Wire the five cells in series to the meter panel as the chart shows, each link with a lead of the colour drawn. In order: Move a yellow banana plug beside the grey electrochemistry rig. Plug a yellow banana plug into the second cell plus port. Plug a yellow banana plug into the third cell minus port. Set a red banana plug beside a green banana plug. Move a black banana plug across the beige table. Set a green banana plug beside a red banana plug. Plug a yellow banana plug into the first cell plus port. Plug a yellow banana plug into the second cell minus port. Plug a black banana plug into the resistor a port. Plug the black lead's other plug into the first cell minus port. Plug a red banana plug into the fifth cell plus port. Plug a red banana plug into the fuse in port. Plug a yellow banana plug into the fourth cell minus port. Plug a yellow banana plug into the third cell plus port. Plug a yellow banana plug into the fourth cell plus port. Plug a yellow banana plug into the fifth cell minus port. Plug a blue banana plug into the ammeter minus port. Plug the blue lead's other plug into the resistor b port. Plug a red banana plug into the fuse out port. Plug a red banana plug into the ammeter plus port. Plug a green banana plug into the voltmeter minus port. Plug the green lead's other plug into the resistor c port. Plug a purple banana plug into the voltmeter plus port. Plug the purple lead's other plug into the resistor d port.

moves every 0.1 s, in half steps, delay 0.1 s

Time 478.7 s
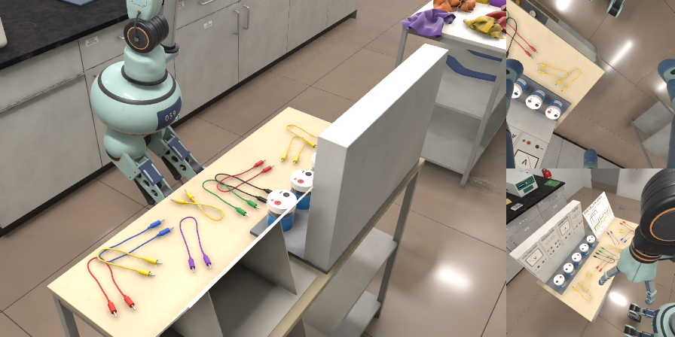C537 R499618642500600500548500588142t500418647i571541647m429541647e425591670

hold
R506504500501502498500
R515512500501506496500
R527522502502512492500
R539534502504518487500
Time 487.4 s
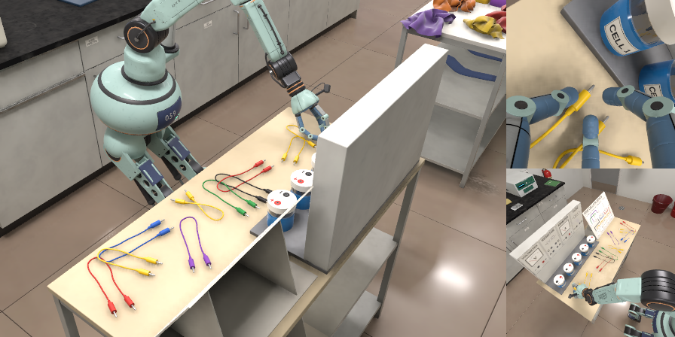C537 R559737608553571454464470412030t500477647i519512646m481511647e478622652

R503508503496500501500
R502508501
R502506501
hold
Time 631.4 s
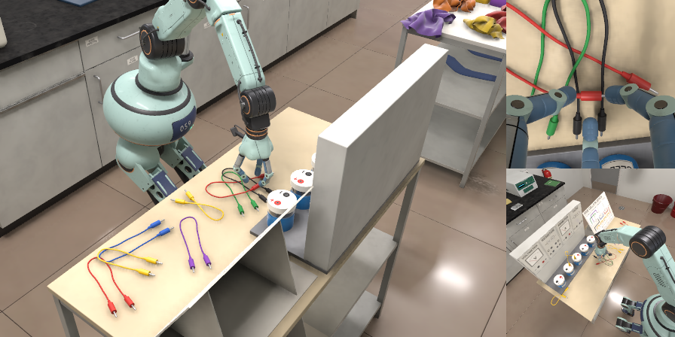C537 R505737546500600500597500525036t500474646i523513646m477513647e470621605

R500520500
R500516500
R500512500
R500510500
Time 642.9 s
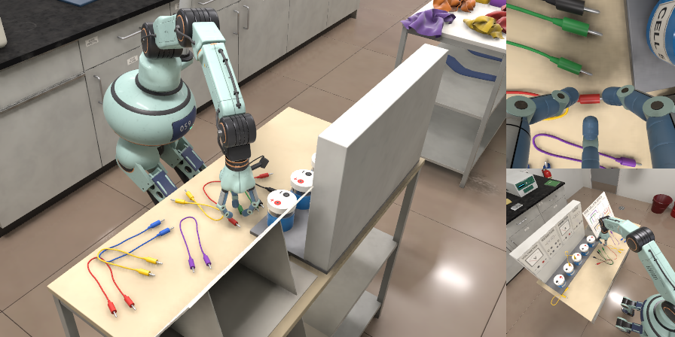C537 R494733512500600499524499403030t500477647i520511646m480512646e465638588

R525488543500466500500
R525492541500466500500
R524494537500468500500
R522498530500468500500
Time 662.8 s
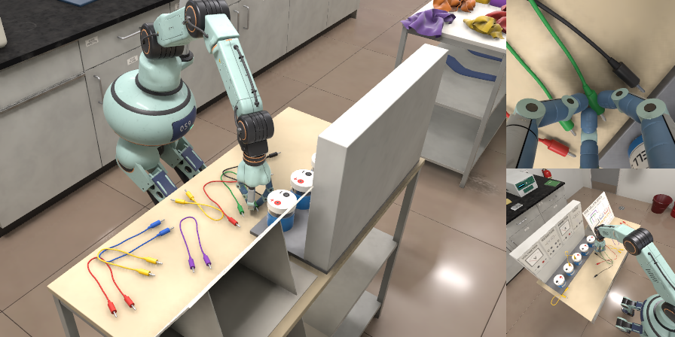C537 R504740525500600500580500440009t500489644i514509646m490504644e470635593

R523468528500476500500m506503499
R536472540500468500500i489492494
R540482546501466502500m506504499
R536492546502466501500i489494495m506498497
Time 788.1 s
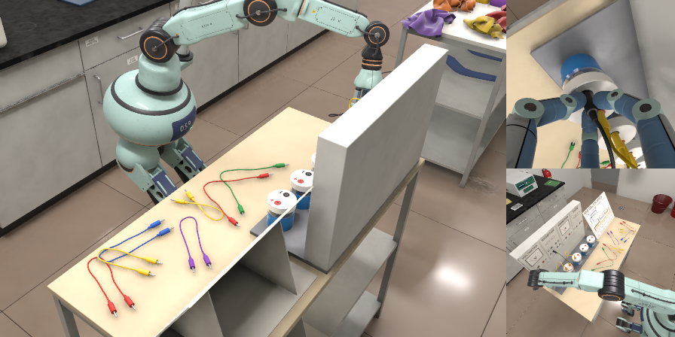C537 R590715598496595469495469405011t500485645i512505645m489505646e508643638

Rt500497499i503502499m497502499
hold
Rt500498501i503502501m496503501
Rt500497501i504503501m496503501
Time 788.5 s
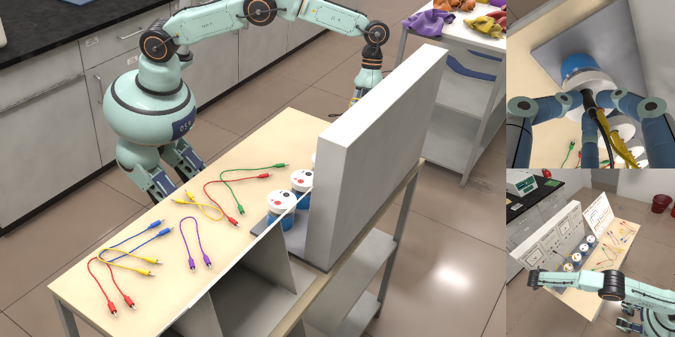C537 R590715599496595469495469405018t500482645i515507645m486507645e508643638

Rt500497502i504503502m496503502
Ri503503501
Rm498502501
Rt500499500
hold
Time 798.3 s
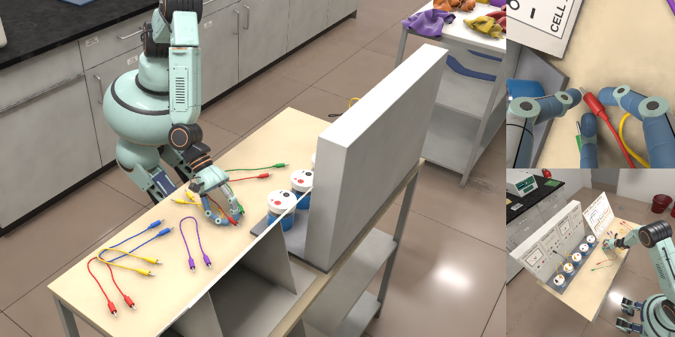C537 R490741509551566445454575548020t500482646i517507646m484507646e454627591

Rt500509496i489496495m511496495
hold
hold
R500502500t500502500
hold
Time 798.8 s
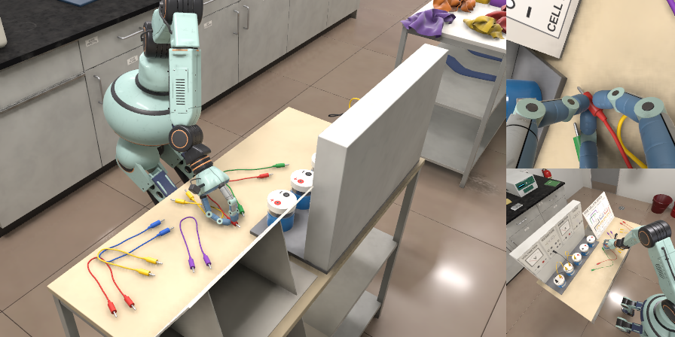C537 R490742509551567445454575548007t500490643i512504644m488504644e454628590

Rt500501500
Rm507499497
R502504501
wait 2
R500502500m507500498
hold
Ri493500497
hold
Ri492500497
R500500500
R500496500
R500492500
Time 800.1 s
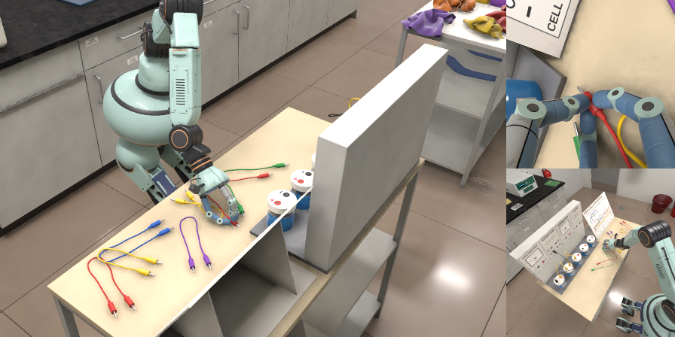C537 R490742509551567445454575548008t500490643i513504644m488504644e454627591

R498486499
R498482499i493499497
R500482500
R502484499
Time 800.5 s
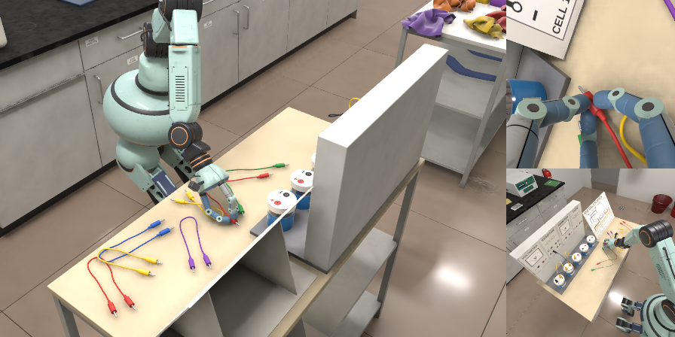C537 R490739509551567445454575548007t500490643i512505644m488504644e454625592

R502486499
R500490500
hold
hold
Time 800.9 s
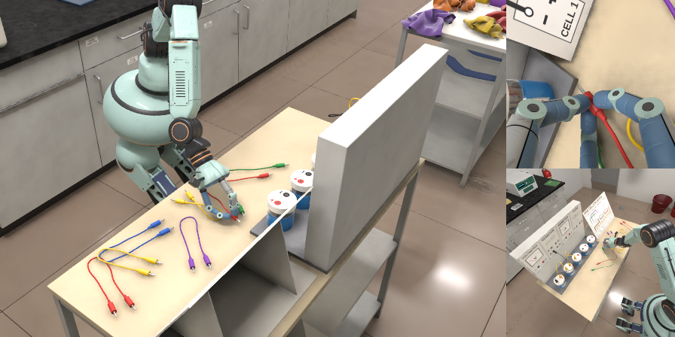C537 R490737509551567445454575548007t500490643i512505644m488504644e453624593

hold
R501488498498496501500
R501476498496492505500
R500472500495488511500
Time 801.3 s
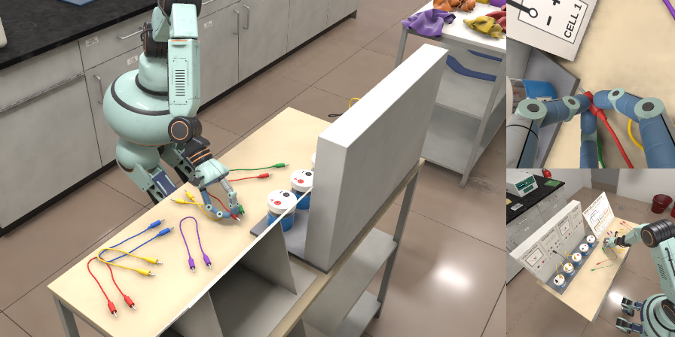C537 R490734509551567446451574546007t500490643i512505644m488504644e453622594

R501474502495482517500
R504476501494480519500
R502480499492478520500
R505480497492478520500
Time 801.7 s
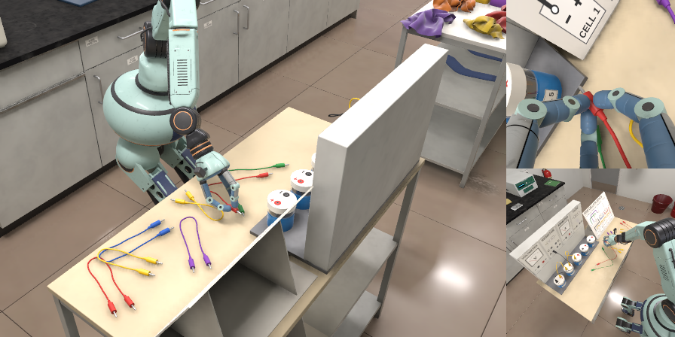C537 R490729509549571449436569534007t500490643i512505644m488504644e453619597

R505478497491478522500
R506480500491478522500
R506480500492478520500
R505482497492478520500
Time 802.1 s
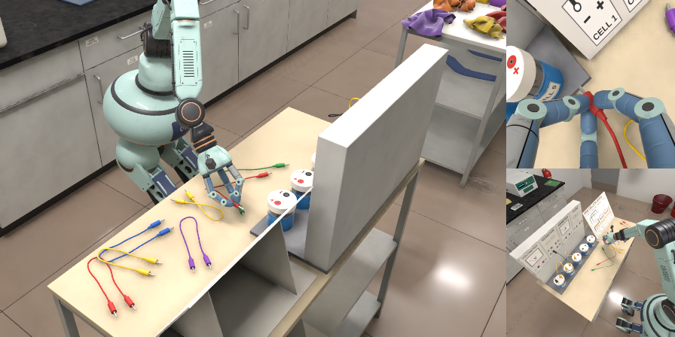C537 R491725509546575453421559518007t500490643i512505644m488504644e453617600

R506482495489478522500
R507482498489478522500
R508482500490480520500
R508482500490478520500
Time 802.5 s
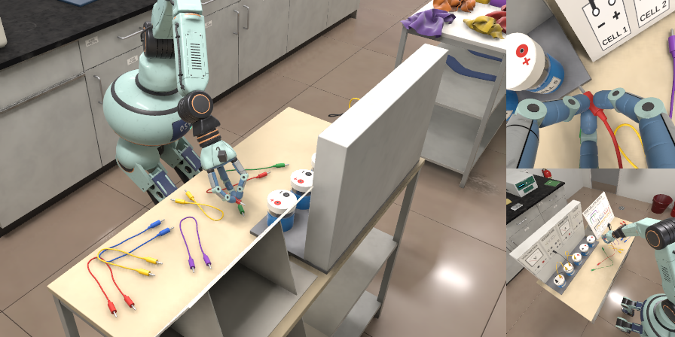C537 R493721508541579454411546500007t500490643i512505644m488504644e454615602

R506482500490478520500
R508480500490478520500
R510480501490478520500
R510482501490478520500
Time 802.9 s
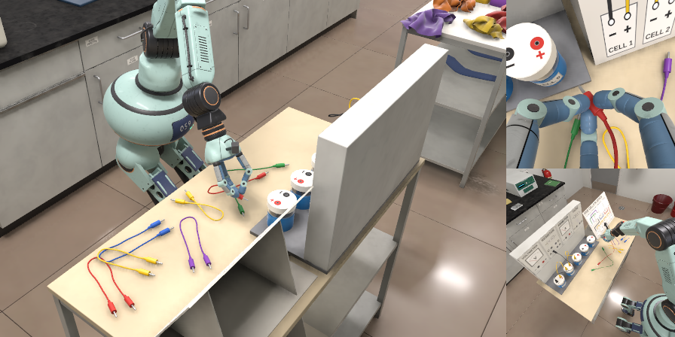C537 R494717508537581454407531481007t500490643i512505644m488504644e455614605

R511482499488478519500
R511482499488478519500
R513482500490478520500
R515484500489478522500
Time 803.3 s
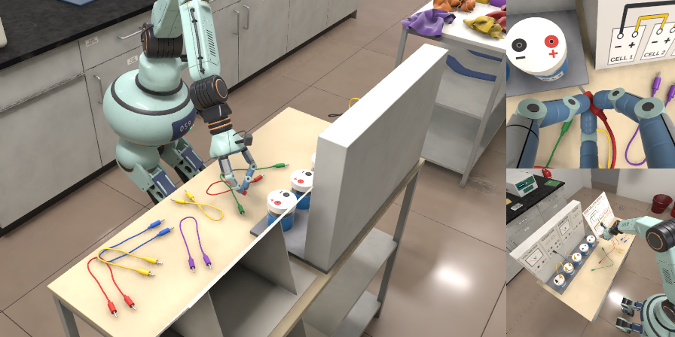C537 R497713508532582453408515464007t500490643i512505644m488504644e456612607

R515486500489478522500
R515486500490478520500
R515486498490478520500m507499497
R515486498490478520500
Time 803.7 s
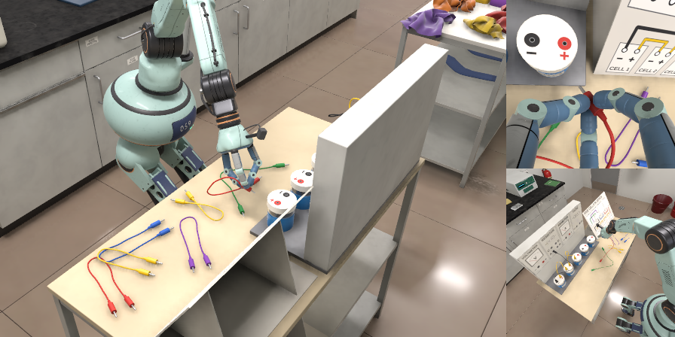C537 R500710508527583451415498448007t500490643i512505644m488504644e458612608

R515488500492478520500
R515490500491478522500
R513492498491480522500
R515492498491480522500
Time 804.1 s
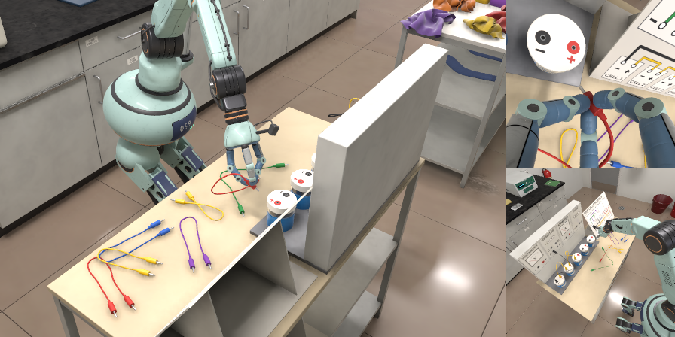C537 R502708508522584450426481436007t500490643i512505644m488504644e460612609

R519492499491478522500
R519490499491478522500
R520492498491480524500
R520492496489482522500
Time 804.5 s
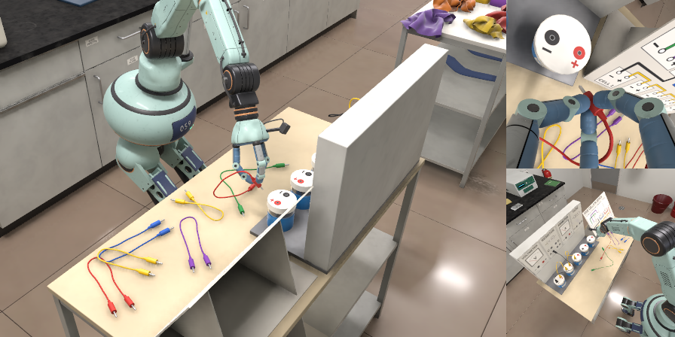C537 R506706507515583447441465427007t500491643i512505644m488504644e463613610

R522494496489480522500
R522494496491480524500
R520496496491482524500
R520498496489484524500
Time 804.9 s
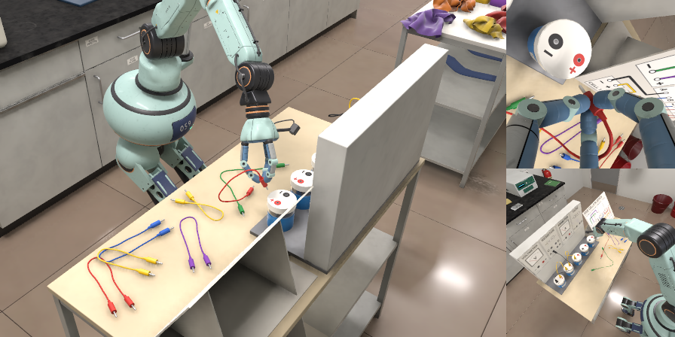C537 R511705506509582443460450423007t500491643i512505644m488504644e466615610

R518498495488484526500
R520498496488484526500
R518498495488486526500
R514500496490486526500
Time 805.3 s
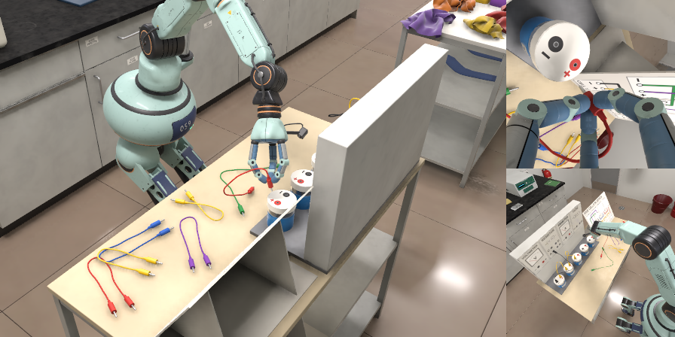C537 R514704505501577437480438424007t500491643i512505644m488504644e470618610

R512500495490486526500t500502499i492498497m508498496
R516508496489488524500
R520518496490490520500m508498497
R520526496494494513500
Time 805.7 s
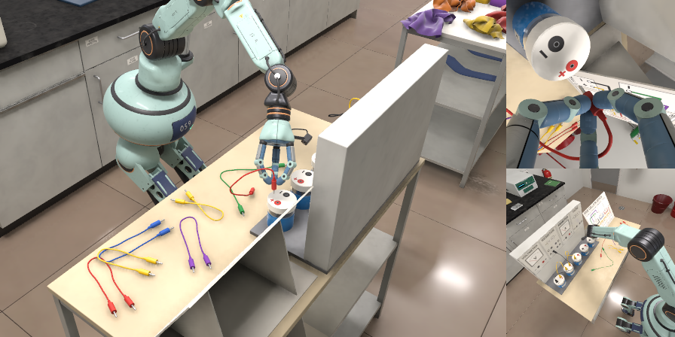C537 R518706504494572431499431428006t500492643i512505644m488504644e475621609

R516526495498498506500
R509516498
R502506501
hold
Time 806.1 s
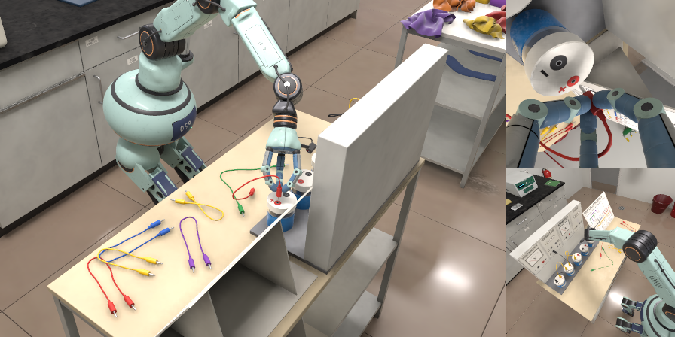C537 R520709503492571430501430428006t500492643i512504644m489504645e477624608

Rt500501500
hold
R500498500502500499500i492498497
R498500499507500498500t500502500m509498496
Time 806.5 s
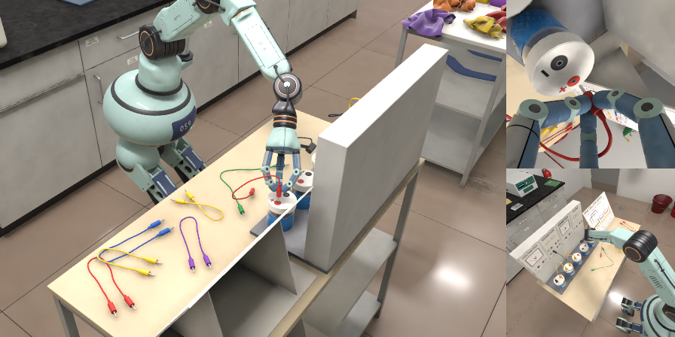C537 R520709503493572431501431428006t500492643i512504644m489504645e477624607

R497502497509500497500
R497504497511500497500i491497496
R499506498509500497500t500502499
R498506499507500498500
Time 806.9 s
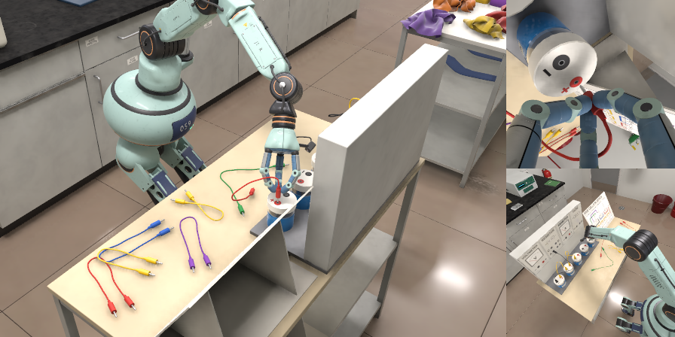C537 R519710503494577436499436423005t500493643i512504645m489503645e476625606

hold
hold
R500500500501500498500
hold
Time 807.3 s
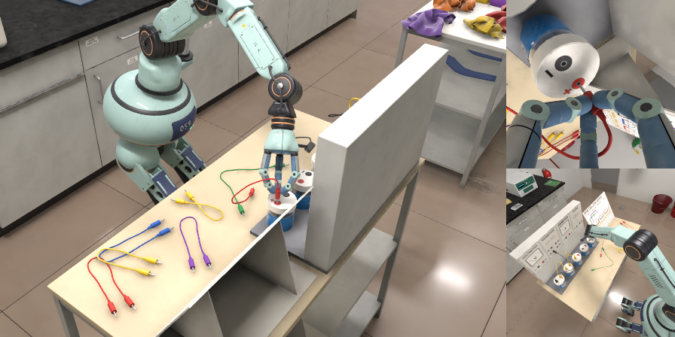C537 R519711503495578437499437422005t500493643i512504645m489503645e475625606

hold
hold
R499500502
R501500504
R501500504
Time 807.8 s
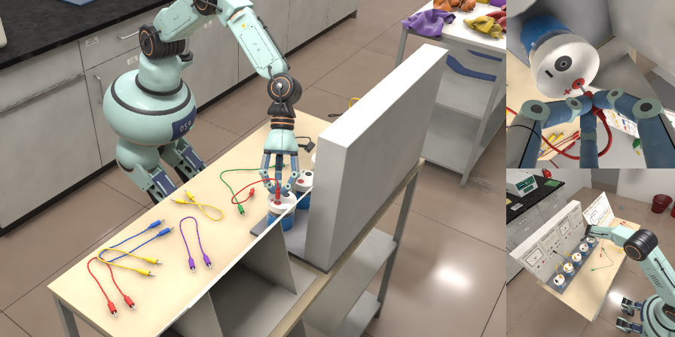C537 R519711503495578437499437422005t500493643i512504645m489503645e475625606

R501502502
R502504501
R500506500
R501506498
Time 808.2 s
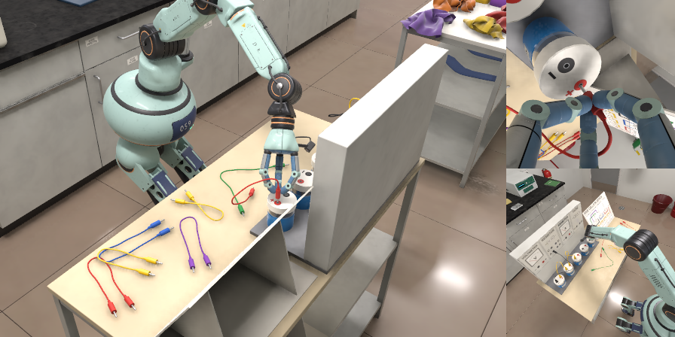C537 R519712504495578437499437422005t500493643i512504645m489503645e476625606

R499506498
R501506498
R501506498
R500506500
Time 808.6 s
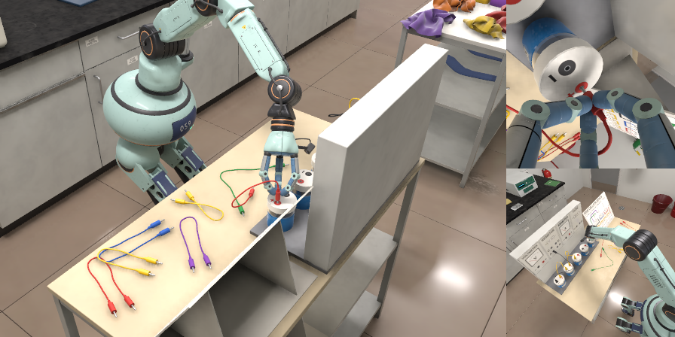C537 R519713503495578437498437422005t500493643i512504645m489504645e476626605

R500506500
R500500500
hold
hold
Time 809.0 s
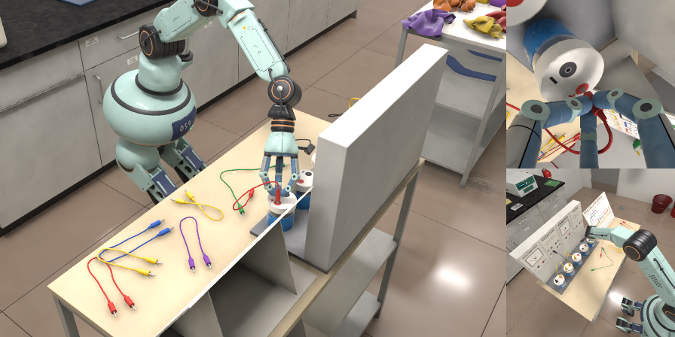C537 R519713504495578437499437422005t500493643i512504645m489504645e476626605

hold
hold
hold
hold
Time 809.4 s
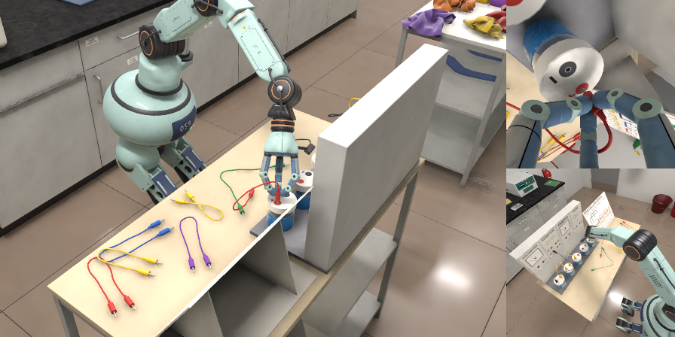C537 R519713503495578437499437422005t500493643i512504645m489504645e476626605

hold
R500502500
R500504500
hold
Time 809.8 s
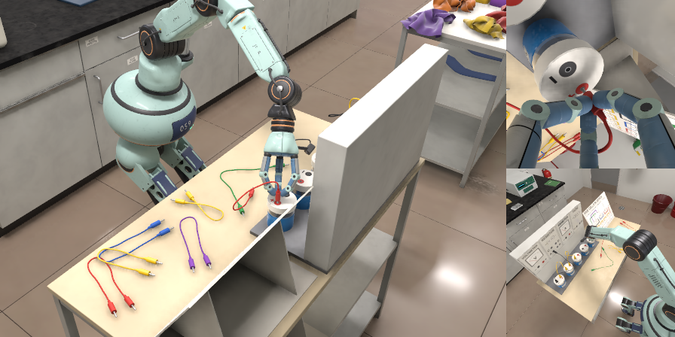C537 R519713503495578437499437422005t500493643i512504645m489504645e476626605

R500506500
hold
R500506500m509497496
R500506500i491497496
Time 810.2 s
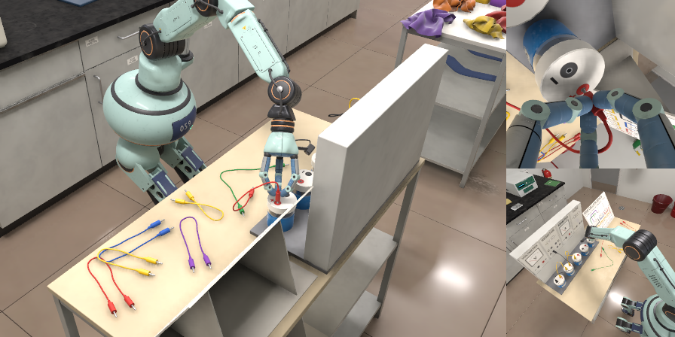C537 R519713504495578437499437422005t500493643i512504645m489504645e476626605

hold
hold
hold
R498500499504500501500
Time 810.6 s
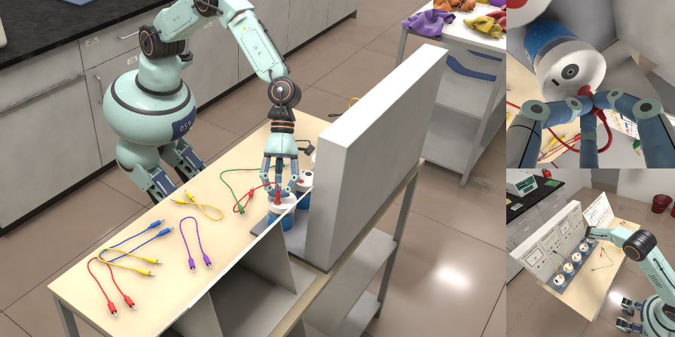C537 R519714504495578437499437422005t500493643i512504645m489503645e476626605

R499498498508500500500m509498496
R499496496515500498500t500498501i494499498m506500498
R502494494520500498500t500492502i500503500m499504500
R500494492523500499500t500488503i505505501m495506501
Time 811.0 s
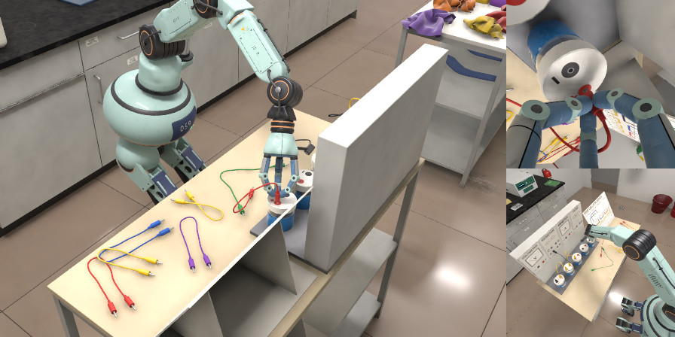C537 R519714503495583444498444417005t500492643i512504645m488503645e475628603

R500496492525500499500i505505502m495507502
R500500492523500499500t500494502i505505502m495506502
R500502494521500498500i502502501m496504501
R499500496518500497500m499501500
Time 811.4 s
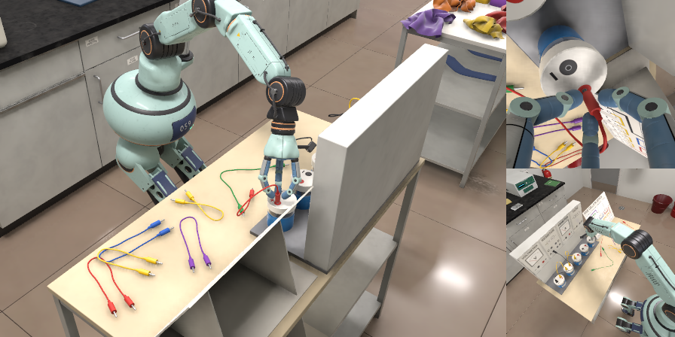C537 R519713502496591459498459409022t500481646i517510647m483510647e475634597

R501500496511498497500
Rm501499500
R498500499502500501500
hold
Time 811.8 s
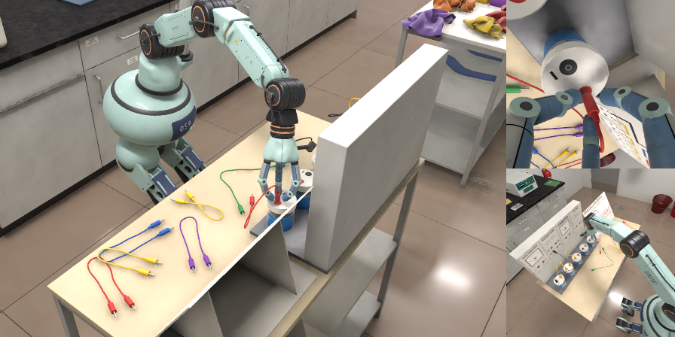C537 R519713502498594466498466406023t500480647i517510647m483510647e475637595

hold
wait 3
R501502498t500502500i498499500m501499500
Rt500504498i495497498m505497498
R500504500t500504500i496498500m503498500
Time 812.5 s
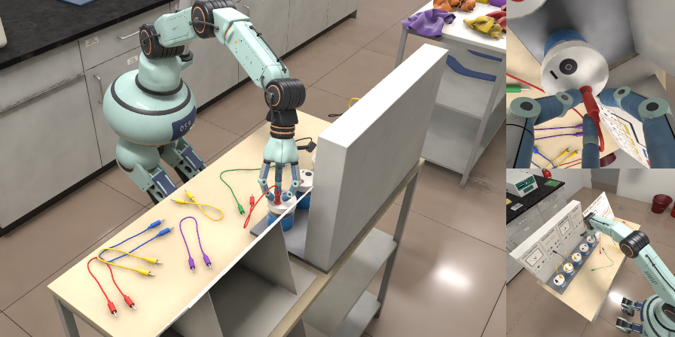C537 R519714502497594466498466406020t500482647i516509647m484509646e475637595

Rt500506498i493496497m507496497
R501502498t500503501i498499501m502499501
Rt500505497i492495496m508496496
Rt500511494i485492491m515492491
